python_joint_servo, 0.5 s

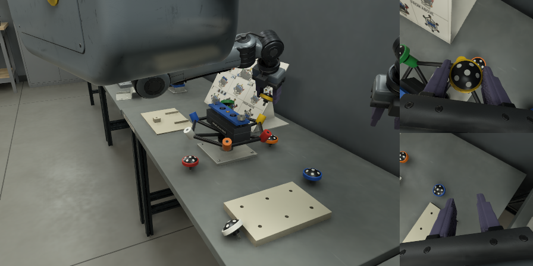R joints 78 56 -94 116 -46 -28 -70, 530 -186 266, 51 26 -82, 45 -89 0, 36. L joints 29 12 -23 82 -11 -86 -144, 644 217 197, 40 22 -89, 13 -97 -18, 52. Torso joints 559. Base. Camera -193 -383 531, 60 68 -43, 75 -66 0
right.servo_j([1.363, 0.980, -1.647, 2.018, -0.811, -0.490, -1.220])
right.gripper.move(0.036)
left.servo_j([0.510, 0.204, -0.401, 1.428, -0.200, -1.509, -2.512])
left.gripper.move(0.052)
torso.move(0.559)
base.move(0.000, 0.000, 0.000)

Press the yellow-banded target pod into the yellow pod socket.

right.servo_j([1.362, 0.979, -1.647, 2.016, -0.809, -0.489, -1.222])
left.servo_j([0.630, 0.162, -0.395, 1.104, -0.181, -1.365, -2.620])
left.gripper.move(0.042)
